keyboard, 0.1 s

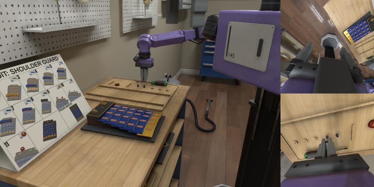R 25 397 1266, 0 100 0, -93 0 36, 8. L 95 28 522, 0 100 0, -36 0 93, 94. Base. Camera 462, 0 36 93, 100 -1 0

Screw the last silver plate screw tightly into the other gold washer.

R> x3
